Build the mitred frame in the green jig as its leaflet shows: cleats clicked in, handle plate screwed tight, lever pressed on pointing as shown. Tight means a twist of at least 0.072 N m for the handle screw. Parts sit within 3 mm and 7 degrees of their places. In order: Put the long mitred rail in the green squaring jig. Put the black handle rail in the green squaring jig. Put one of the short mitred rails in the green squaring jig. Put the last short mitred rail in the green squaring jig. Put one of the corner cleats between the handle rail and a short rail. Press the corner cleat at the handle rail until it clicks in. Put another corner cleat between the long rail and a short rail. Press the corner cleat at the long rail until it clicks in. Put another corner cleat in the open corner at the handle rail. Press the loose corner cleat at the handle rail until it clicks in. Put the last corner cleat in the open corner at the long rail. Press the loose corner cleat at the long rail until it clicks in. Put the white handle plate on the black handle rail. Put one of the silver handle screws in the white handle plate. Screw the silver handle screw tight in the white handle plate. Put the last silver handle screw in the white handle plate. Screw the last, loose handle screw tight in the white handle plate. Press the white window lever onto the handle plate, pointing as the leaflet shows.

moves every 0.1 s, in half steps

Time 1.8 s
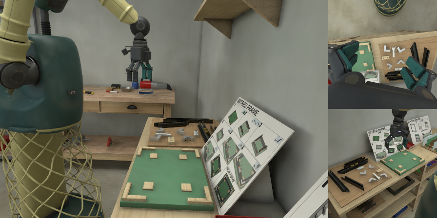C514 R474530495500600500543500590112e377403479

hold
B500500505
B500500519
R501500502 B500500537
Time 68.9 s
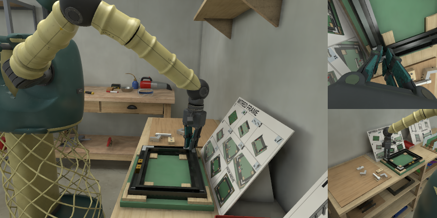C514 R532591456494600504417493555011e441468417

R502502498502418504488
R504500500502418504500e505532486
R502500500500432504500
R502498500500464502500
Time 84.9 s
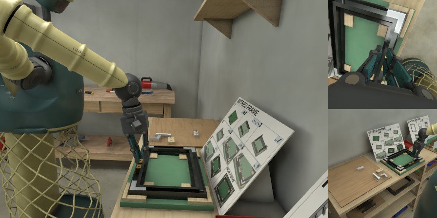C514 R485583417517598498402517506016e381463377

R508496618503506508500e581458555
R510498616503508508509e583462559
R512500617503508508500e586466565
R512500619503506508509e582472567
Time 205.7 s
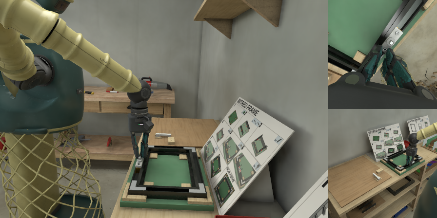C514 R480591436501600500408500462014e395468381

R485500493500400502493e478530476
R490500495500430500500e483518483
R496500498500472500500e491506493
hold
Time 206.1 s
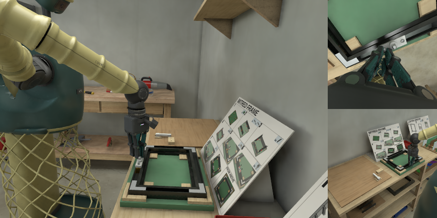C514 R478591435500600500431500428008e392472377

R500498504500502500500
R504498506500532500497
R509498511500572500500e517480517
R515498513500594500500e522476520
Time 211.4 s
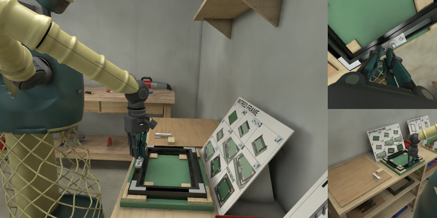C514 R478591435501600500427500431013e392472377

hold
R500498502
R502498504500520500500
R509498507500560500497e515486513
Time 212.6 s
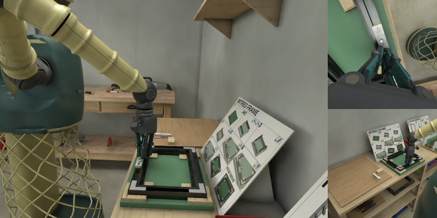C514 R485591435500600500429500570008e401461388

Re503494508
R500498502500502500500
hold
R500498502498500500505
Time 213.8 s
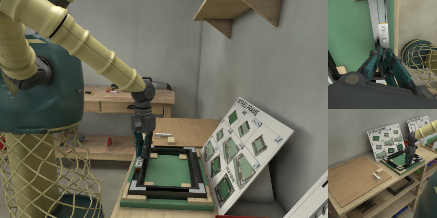C514 R483591436501600499405501532013e399464384

R482500504500394502500e478530474
R482498500500396500500e476528474
R482500496500400500500e476526474
R483500493500402500494e478526478
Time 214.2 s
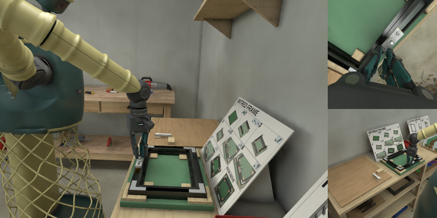C514 R479591436501600500411500455013e394470379

R490500495500426500500e483520483
R496500498500468500500e494508495
R500498500498494500497
hold
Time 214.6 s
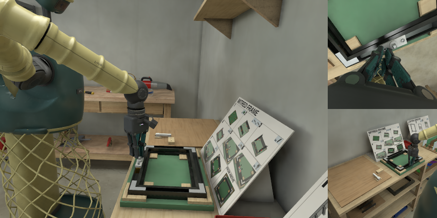C514 R478591435501600500431500428008e392473377

R504498504500526500500
R509498509500568500500e515486513
R515498511500594500500e522480518
R517498509500600500500e524474524
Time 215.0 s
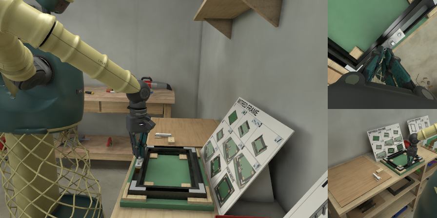C514 R479591436500600499411500455008e395470379

R516498505500602500500e522472526
R518498500500604498500e520474524
R518498496500604498500e520472526
R515498493500606500500e516470525
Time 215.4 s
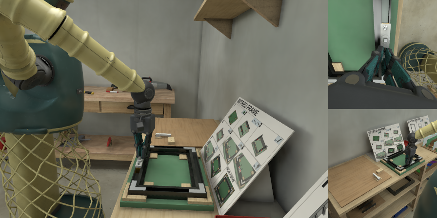C514 R484591436500600500409500541008e400464385

R511498491500594500506e514474525
R505498494500554498500e507484515
hold
R500500500
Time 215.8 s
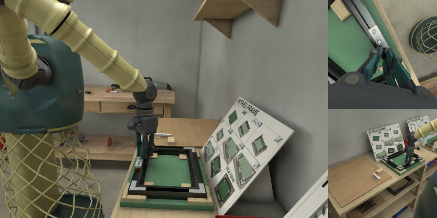C514 R485591435500600500436500577014e401460388

R498500502500486500500
R493500509500444500500e493516487
R487500511498406500500e486528475
R483498508498394500500e482532471
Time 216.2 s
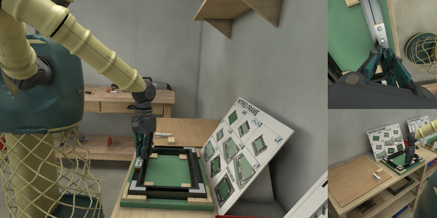C514 R484591436501600499411501546014e400463385

R482500504500396500500e480528474
R482500504500396502500e478528474
R482500500500398502500e478528476
R484500495500398500500e476526476
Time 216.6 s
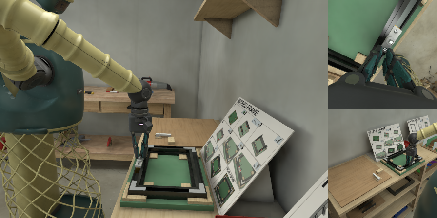C514 R480591436500600500405500469014e395470380

R485498491500402500493e476524478
R490498495500436500500e485514487
R496500500500476500500e496504496
hold
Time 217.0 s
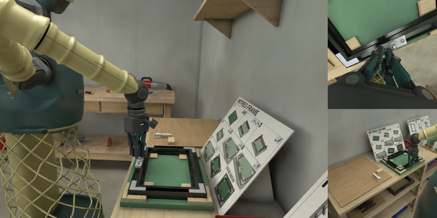C514 R478591435501600500430500428008e391473377

R500498502500502500500
R504498506500534500497e509494507
R509500511500576500500
R515500511500598500500e524476522
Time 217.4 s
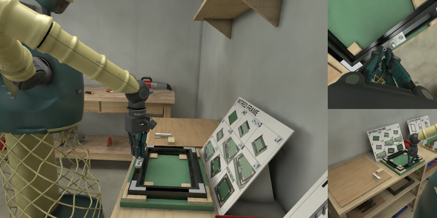C514 R479591436500600500414500450008e393471379

R517500509500602500500e524478522
R516500505500602500500e524476524
R518498500500604498500e522474524
R518498498500604498500e518472525
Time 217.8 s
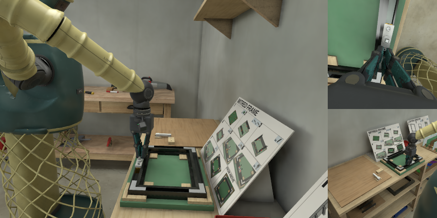C514 R483591436500600499403500526008e399465384

R515498493500608498500e516470527
R511498493500586500506
R506498497500544500500
hold
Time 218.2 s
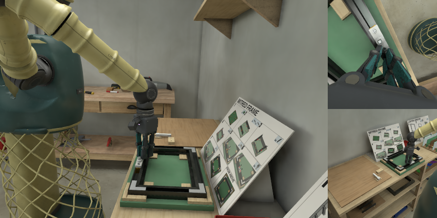C514 R485591435500600500435500576014e402461388

hold
R496500502500478498500
R491500507500434500500e486520481
R485500509500404500500e484530473
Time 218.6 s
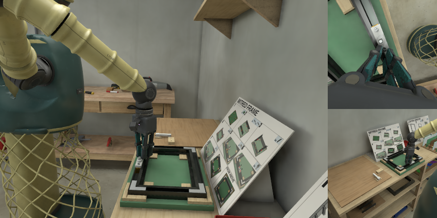C514 R484591436500600500420500560014e400462386

R483500508500396500500e482532471
R482500506498394500500e480528474
R482500502500396500500e478528476
R484498497500398500500e476526476
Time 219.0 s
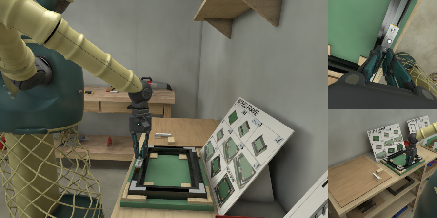C514 R481591436501600499400501494014e396469380

R483500493500398500500e476526476
R485500493498408502493e480524480
R492500497500444500500e487516487
R498500498500482500500e496504496
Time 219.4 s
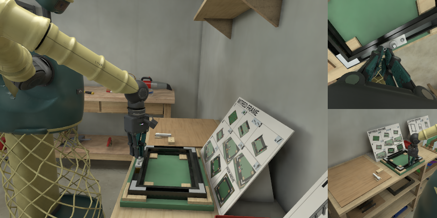C514 R478591435501600500430500429008e391473376

hold
R502500502500508500500
R506500505500542500497
R511498511500580500500e522480518
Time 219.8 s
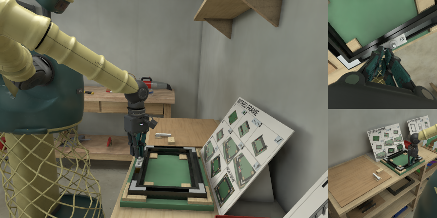C514 R478591435500600500421500438008e392472377

R515498511500598500500e522480520
R517498507500602500500e524476524
R518498502500602498500e522474524
R518498498500604498500e520472524
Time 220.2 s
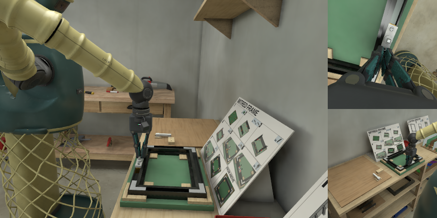C514 R482591436500600500401500511008e398467382

R516498495500604500500e518472527
R515500491500608500500e516470527
R509500491500580498500e512478519
R504498496500536498500e503488508
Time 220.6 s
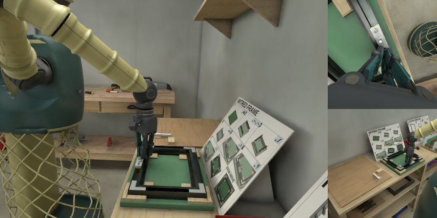C514 R485591435500600500433500574008e401461387

hold
hold
R498500502498498500506
hold
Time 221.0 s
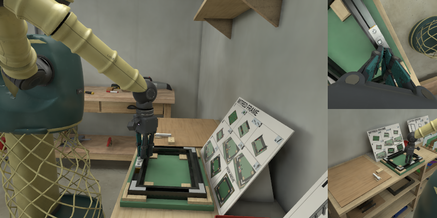C514 R485591435501600500436501577010e401461388

hold
R496500504500470500500
R491500509500426500500e488524479
R487498509500400500500e482532471
